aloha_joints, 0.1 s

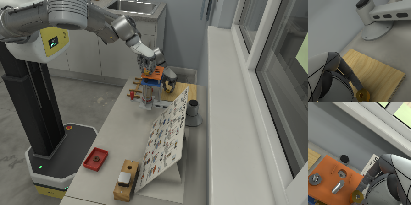R joints 106 48 -107 127 56 -70 119, 596 -48 289, -1 2 -100, 99 -10 -1, 11, tips 15 32 134, 17 69 135, 7 48 67, -11 47 60. L joints 46 49 -70 95 33 -46 52, 690 203 29, 0 0 -100, -94 34 0, 12, tips 15 -30 134, 17 -68 135, 7 -49 67, -11 -47 60. Torso joints 727. Base. Camera 779 -954 816, -12 78 -61, 98 19 5
[0.799, 0.850, -1.214, 1.657, 0.573, -0.798, 0.904, 0.11, 0.015, -0.030, 0.134, 0.017, -0.068, 0.135, 0.007, -0.049, 0.067, -0.011, -0.047, 0.060, 1.854, 0.831, -1.868, 2.222, 0.972, -1.214, 2.075, 0.10, 0.015, 0.032, 0.134, 0.017, 0.069, 0.135, 0.007, 0.048, 0.067, -0.011, 0.047, 0.060, 0.727, 0.000, 0.000, 0.000]

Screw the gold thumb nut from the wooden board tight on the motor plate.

[0.799, 0.850, -1.214, 1.656, 0.573, -0.797, 0.904, 0.00, 0.012, -0.045, 0.129, 0.019, -0.054, 0.131, 0.007, -0.048, 0.068, -0.011, -0.047, 0.060, 1.896, 0.681, -1.823, 2.123, 1.262, -1.486, 2.464, 0.00, 0.016, 0.044, 0.131, 0.018, 0.056, 0.131, 0.007, 0.048, 0.068, -0.011, 0.046, 0.060, 0.728, 0.000, 0.000, 0.000]
